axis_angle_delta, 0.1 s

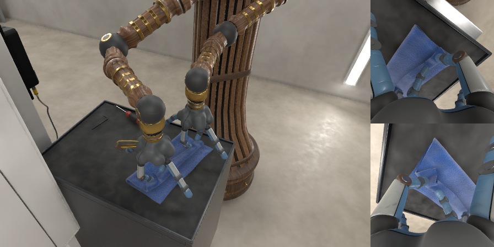R 578 -609 931, 1 0 -100, -50 87 0, 31, tips 0 -25 178, 146 0 158, 0 25 179, -146 0 157. L 473 -428 930, 0 0 -100, -50 86 0, 30, tips 0 25 179, 145 0 157, 0 -25 179, -145 0 159. Camera 1118 -718 1647, -70 27 -66, 35 94 2

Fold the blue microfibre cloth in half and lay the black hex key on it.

right position: -0.1 0.0 0.3; gripper: 3.0; thumb: 0.0 0.0 0.0; index: 0.1 0.0 -0.1; middle: 0.0 0.0 0.0; ring: 0.0 0.0 0.0
left position: -0.1 0.0 0.3; gripper: 3.0; thumb: 0.0 0.0 0.0; index: 0.0 0.0 0.1; middle: 0.0 0.0 0.0; ring: -0.1 0.0 -0.1
